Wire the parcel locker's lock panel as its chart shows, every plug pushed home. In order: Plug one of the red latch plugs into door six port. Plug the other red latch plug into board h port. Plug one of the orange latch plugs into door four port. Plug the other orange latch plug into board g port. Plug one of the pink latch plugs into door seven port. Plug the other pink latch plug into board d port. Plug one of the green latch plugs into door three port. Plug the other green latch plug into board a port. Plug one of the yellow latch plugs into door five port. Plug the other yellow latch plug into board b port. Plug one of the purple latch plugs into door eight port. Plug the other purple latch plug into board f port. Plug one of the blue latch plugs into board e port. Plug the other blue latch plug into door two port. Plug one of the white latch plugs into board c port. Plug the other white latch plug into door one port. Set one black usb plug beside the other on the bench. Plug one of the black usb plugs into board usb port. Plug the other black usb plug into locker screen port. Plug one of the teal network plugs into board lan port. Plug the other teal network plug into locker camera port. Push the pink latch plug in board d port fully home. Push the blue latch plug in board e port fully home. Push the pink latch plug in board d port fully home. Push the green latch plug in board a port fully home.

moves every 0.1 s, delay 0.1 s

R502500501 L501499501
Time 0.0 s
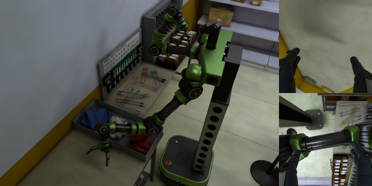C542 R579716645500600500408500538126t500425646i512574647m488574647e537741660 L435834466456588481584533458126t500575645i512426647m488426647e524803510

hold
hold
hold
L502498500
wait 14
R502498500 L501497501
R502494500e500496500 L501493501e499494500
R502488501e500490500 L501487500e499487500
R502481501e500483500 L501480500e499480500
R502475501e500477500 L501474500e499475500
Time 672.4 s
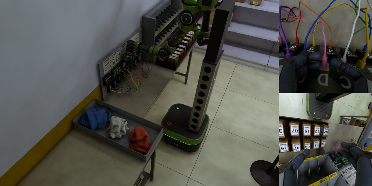C542 R609778799469588464479457412080t500451646i512548647m488548647e652763734 L472823707492599511452506413023t500521630i512480630m488481630e559757673

L507488497m500495501
L516481490500500500500i500499501m500498501
L527476482502500500500i500503500m500502500
L538474473505501499500t500510500i500494500m500494500
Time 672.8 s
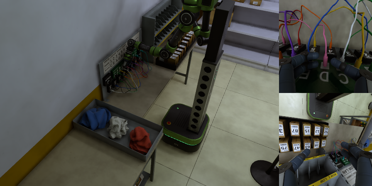C542 R609779799469588464479457412080t500451646i512548647m488548647e652763734 L476818705492599511452506413026t500520630i512478631m488477631e564759670

L546471464508503498500t500518506i500485506m500485506
L550467459510505496500t500522515i500477515m500478515
L552464455511507493500t500517513m500483513
L551462454512508491500i500490508
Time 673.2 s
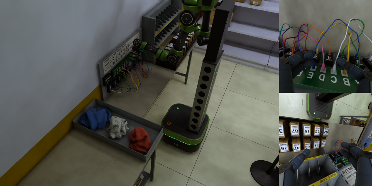C542 R609778799469588464479457412080t500451646i512548647m488548647e652763734 L491808693496598521448516416067t500542642i512457644m488457644e580764659

L551462454512510490500t500507504i500495503m500495503
L551462454512511490500t500505502i500497501
L552462454512512491500m500497501
L552461454511512493500
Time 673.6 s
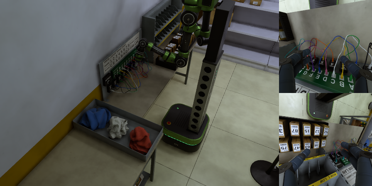C542 R609778799469588464479457412080t500451646i512548647m488548647e652763734 L508796678509593534442533426079t500549646i512453646m488452647e593765653

L551462455510510495500
L548464458509507498500
L544468462507504500500
L537474469505501501500
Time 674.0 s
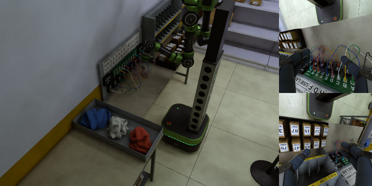C542 R609778799469588464479457412080t500451646i512548647m488548647e652763734 L524784665515589543437542435080t500549646i512453646m488452647e604764654

L529480476503499501500
L519486484501499501500
L510492491
hold
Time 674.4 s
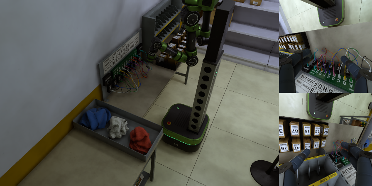C542 R609778799469588464479457412080t500451646i512548647m488548647e652763734 L532778658514588546437543436080t500549646i512453646m488452647e609763656

L502499498
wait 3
Lt500504501i500496501m500496501
Lt500512502i500487502m500487502
Lt500518501i500483502m500479501
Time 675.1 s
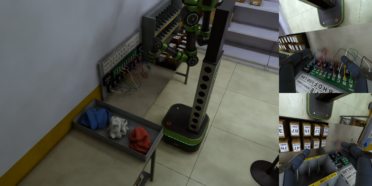C542 R609778799469588464479457412080t500451646i512548647m488548647e652763734 L532778658514588545437543436089t500553647i512448647m488448648e609763656

Lt500518500i500483500m500479499
Lt500515498i500485498m500486498
hold
Li500494499
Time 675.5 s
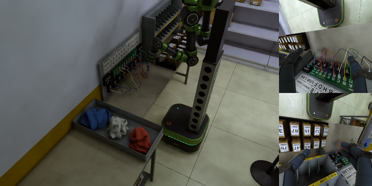C542 R609778799469588464479457412080t500451646i512548647m488548647e652763734 L532778658514588545437543436126t500572646i512430647m488428647e609763656

hold
L500500500t500496500i500505500m500504500
L498502504499499501500t500488500i500512500m500512500
L495503509t500488500i500512500m500512500
L492506515498498501500t500489500i500511500m500511500
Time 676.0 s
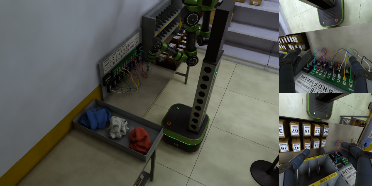C542 R609778799469588464479457412080t500451646i512548647m488548647e652763734 L531778659513588545437542435116t500567646i512435647m488434647e609763656

L488507519497498502500t500489500i500511500m500511500
L485510524495497502500t500489500i500511500m500511500
L482511528494497503500t500489500i500511500m500511500
L479513531494496503500t500489500i500511500m500511500
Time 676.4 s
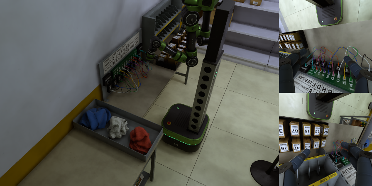C542 R609778799469588464479457412080t500451646i512548647m488548647e652763734 L527781665511590541438539432089t500554646i512447647m488448647e608764653

L477514533494496503500t500489500i500511500m500511500
L476515534494496503500t500489500i500511500m500511500
L476516534494496504500t500489500i500512500m500512500
L475516533494496504500t500488500i500512500m500512500
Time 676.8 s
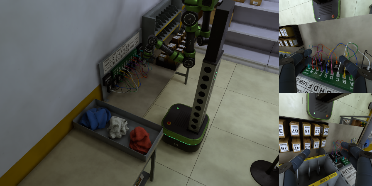C542 R609778799469588464479457412080t500451646i512548647m488548647e652763734 L519786676506593535440532426064t500541646i512460647m488460647e601765651

L475516533494496504500t500488500i500512500m500512500
L475516532494496503500t500488500i500512500m500512500
L474516532493496503500t500497499i500502499m500502499
L473516531493496503500t500493498i500506499m500506499
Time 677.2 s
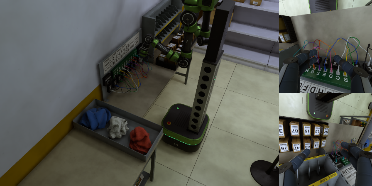C542 R609778799469588464479457412080t500451646i512548647m488548647e652763734 L509792688501596527443523421035t500527646i512474647m488474647e592765653

L473517531493496504500t500496500i500504500m500504500
L473517530494496504500
L473517530494495504500t500497500i500504500m500504500
L472516529494495503500t500494498i500505499m500505499
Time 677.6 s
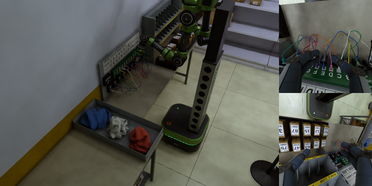C542 R609779799469588464479457412080t500451646i512548647m488548647e652763734 L501798697497598520445515418029t500523646i512477647m488477647e583764659

L471516529494496503500t500498500i500502500m500502500
L471517528494496503500t500495499i500504499m500504499
L471517527494497504500t500502501i500500501m500500501
L472517525494497503500m500499500
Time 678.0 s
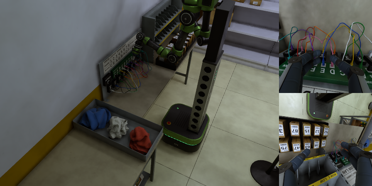C542 R609778799469588464479457412080t500451646i512548647m488548647e652763734 L491803706493599513449507414020t500519645i512481646m488481646e573762667

L474516521495497503500
L477515517i500499500m500499500
L481514513498498502500
L485513509
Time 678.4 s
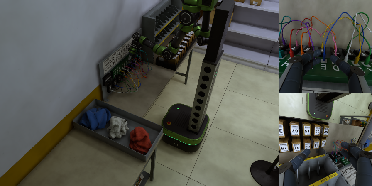C542 R609779799469588464479457412080t500451646i512548647m488548647e652763734 L482809713490599507452501412024t500521645i512480647m488480646e565759674

L489511506
hold
L497503501
hold
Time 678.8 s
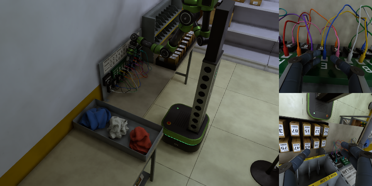C542 R609779799469588464479457412080t500451646i512548647m488548647e652763734 L479813715489599506453500412024t500521645i512480647m488480647e562757676

Lt500498500i500503500m500503500
Lt500496499i500504499m500503499
L501499499t500498500i500502500m500502500
Lt500495499i500504499m500504499
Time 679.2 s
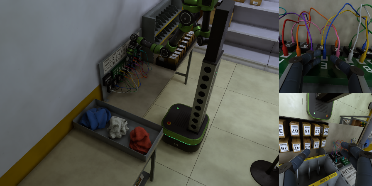C542 R609779799469588464479457412080t500451646i512548647m488548647e652763734 L478813715489599506453500412018t500518645i512483646m488483646e562757676

Lt500501500i500500501m500499500
Lt500501500i500499500m500500501
Lt500502501i500499500m500499501
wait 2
L500506500
L499512501
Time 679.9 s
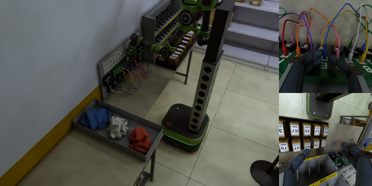C542 R609778799469588464479457412080t500451646i512548647m488548647e652763734 L478813715489599506453500412019t500519646i512483646m488482647e562757676

L499516501500501500500
L499516501
L500514501
L500510500
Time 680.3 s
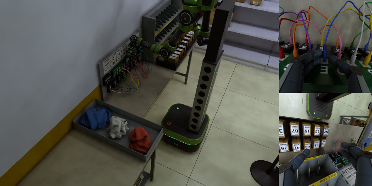C542 R609779799469588464479457412080t500451646i512548647m488548647e652763734 L478818716489599506452500412019t500519646i512483646m488482647e562757676

hold
L501502499
hold
Lt500496500i500504500m500505500
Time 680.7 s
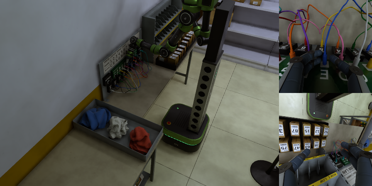C542 R609778799469588464479457412080t500451646i512548647m488548647e652763734 L478820716489599506452500412019t500519646i512483646m488482647e561757677

Lt500495500m500506500
Lt500495500i500504500
Lt500495500i500505500m500506500
Lt500495500i500505500m500501499
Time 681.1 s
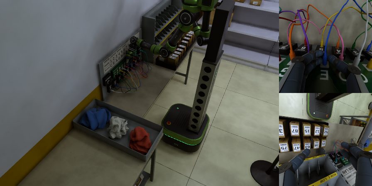C542 R609779799469588464479457412080t500451646i512548647m488548647e652763734 L478820716489599506452500412010t500514646i512487646m488487647e561757677

Lt500497500
Lt500500499i500502500m500500499
Lt500492497i500505498m500509498
Lt500485493i500510495m500514495
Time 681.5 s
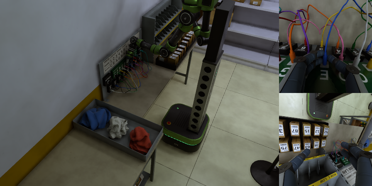C542 R609779799469588464479457412080t500451646i512548647m488548647e652763734 L478820716489599506452500412008t500513646i512489647m488487647e561757676

Lt500480490i500514493m500518493
hold
L500499500
L498499501
L497499502
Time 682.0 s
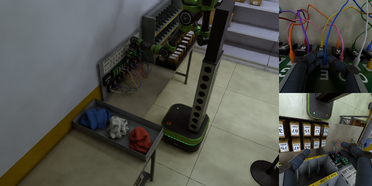C542 R609778799469588464479457412080t500451646i512548647m488548647e652763734 L478820716489599506452500412005t500511645i512490646m488488647e561757677

L496499502500500500500
L495499503
L494499503
L494499503
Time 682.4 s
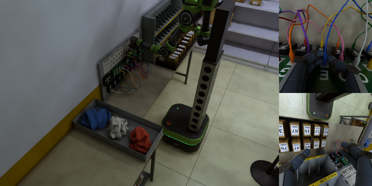C542 R609778799469588464479457412080t500451646i512548647m488548647e652763734 L478820716490599506452500412005t500511645i512490646m488488647e560756677

hold
L496498502
L498498501
L499498500
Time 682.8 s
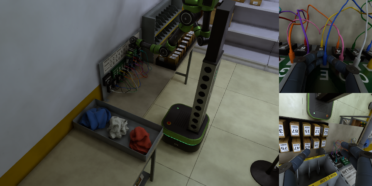C542 R610778799469588464479457412080t500451646i512548647m488548647e652763734 L477820716490599506452500412005t500511645i512490646m488488647e560756677

L500499500
hold
hold
hold
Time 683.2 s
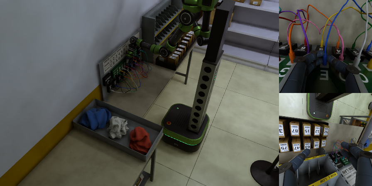C542 R609778799469588464479457412080t500451646i512548647m488548647e652763734 L478820716490599506452500412005t500511645i512490646m488488647e561757677

Lt500484493i500512495m500515494
Lt500494497i500504498m500507497
Lt500504500i500496500m500498499
Lt500508501i500493501m500495500
Lt500508501i500492501m500494500
Li500495501
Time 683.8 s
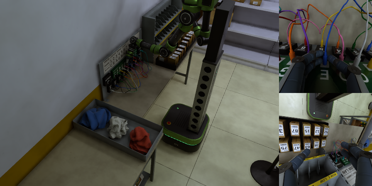C542 R609779799469588464479457412080t500451646i512548647m488548647e652763734 L477820717489599506452500412016t500517645i512484647m488484647e561756677

Lt500502500i500498500m500498500
hold
hold
L501499499
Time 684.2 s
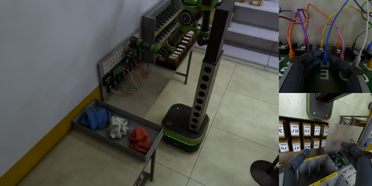C542 R609778799469588464479457412080t500451646i512548647m488548647e652763734 L477820716489599506452500412020t500519645i512482647m488482647e561757677

L501497499
L501493499
L502488499
L502484498
L502482495
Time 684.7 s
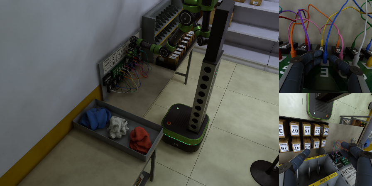C542 R609779799469588464479457412080t500451646i512548647m488548647e652763734 L477818716489599506452500412020t500519645i512482647m488482647e561757677

L501483489
L497487482
L492492476
L490496476
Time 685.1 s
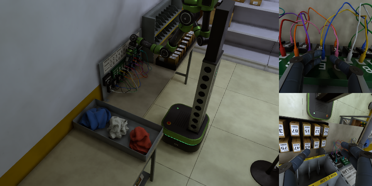C542 R609779799469588464479457412080t500451646i512548647m488548647e652763734 L477812712489599506452500412020t500519645i512482647m488482647e562758674

L490499480
L494500486
L497500492
hold
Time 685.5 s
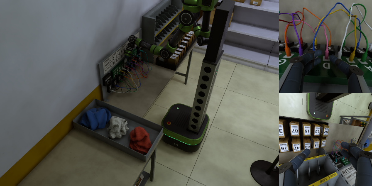C542 R609778799469588464479457412080t500451646i512548647m488548647e652763734 L474812707489599506452500412020t500519645i512482647m488482647e562758673

hold
hold
L500506500
L499512501
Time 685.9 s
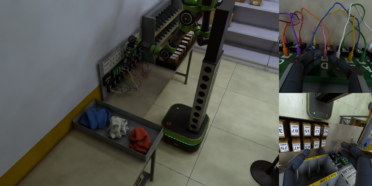C542 R609778799469588464479457412080t500451646i512548647m488548647e652763734 L474813706489599506452500412020t500519645i512482647m488482647e562758673

L498517502
L498517502
L499514501
L500510500
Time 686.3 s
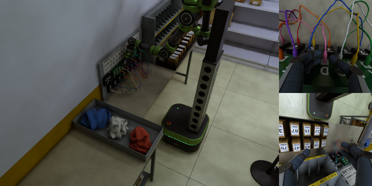C542 R609779799469588464479457412080t500451646i512548647m488548647e652763734 L473818707489599506452500412020t500519645i512482647m488482647e561757673

L500505500
hold
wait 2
Lt500495500i500505500m500505500
hold
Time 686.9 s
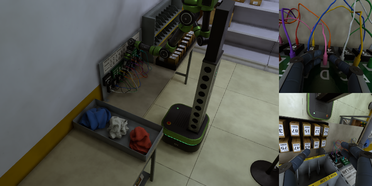C542 R609778799469588464479457412080t500451646i512548647m488548647e652763734 L473820707489599506452500412020t500519645i512482647m488482647e560757673

Lt500495500i500505500m500505500
Lt500495500i500505500m500506500
Lt500495500i500505500m500506500
Lt500500499i500505500m500501500
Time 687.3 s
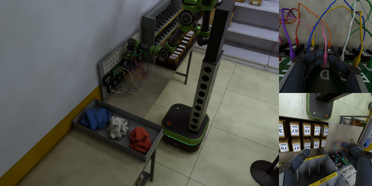C542 R609778799469588464479457412080t500451646i512548647m488548647e652763734 L473820707489599506452500412008t500513646i512489647m488488648e560757673

Lt500496498i500503498m500504498
L501500499t500489495i500508496m500509496
Lt500482492i500512494m500514494
Lt500480491i500513494m500516493
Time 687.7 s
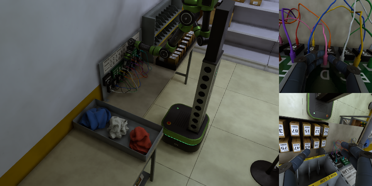C542 R609779799469588464479457412080t500451646i512548647m488548647e652763734 L473820707489599506452500412006t500512645i512490646m488488647e560757673

Li500514494
L500499500t500482491
L498499501
L497499502
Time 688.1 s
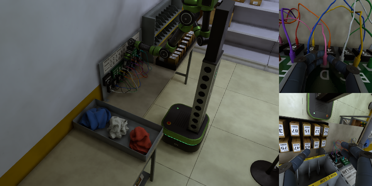C542 R609778799469588464479457412080t500451646i512548647m488548647e652763734 L473820707489599506452500412005t500511645i512490646m488488647e560757674

L496499502
L495499503
L494499503
L494499503500500501500
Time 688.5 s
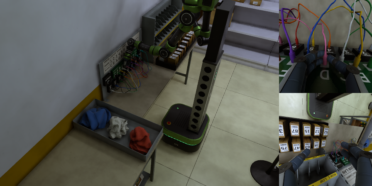C542 R610778799469588464479457412080t500451646i512548647m488548647e652763734 L472820707490599506452500412005t500511644i512490646m488488647e559757674

L496499502
L497499501
L499499501
L500499500
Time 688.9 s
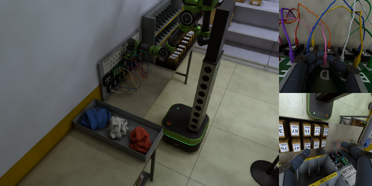C542 R609778799469588464479457412080t500451646i512548647m488548647e652763734 L472820707490599505452500412005t500511644i512490646m488488647e559757674

L501499500
hold
hold
L500499500
hold
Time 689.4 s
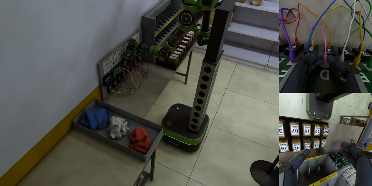C542 R609778799469588464479457412080t500451646i512548647m488548647e652763734 L473820707489599506452500412005t500511644i512490646m488488647e560757674

hold
Lt500485493i500512495m500514494
Lt500494497i500504498m500506497
Lt500504500i500496500m500497499
Lt500507501i500493500m500494500
Lt500508501i500492500m500494500
hold
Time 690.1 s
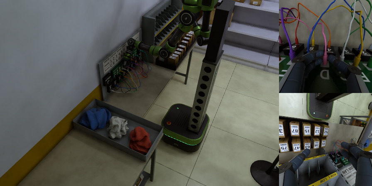C542 R609779799469588464479457412080t500451646i512548647m488548647e652763734 L472820707489599506452500412016t500517645i512485646m488484647e560757674

Lt500502500i500498500m500499500
hold
Lt500499500
hold
L501497499
L501494499
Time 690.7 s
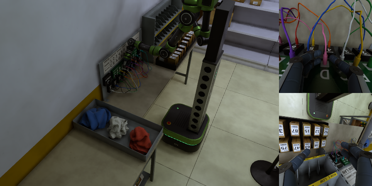C542 R609778799469588464479457412080t500451646i512548647m488548647e652763734 L472820707489599506452500412019t500519645i512482646m488483647e560757674

L502489499
L502484499
L507479497
L514475493
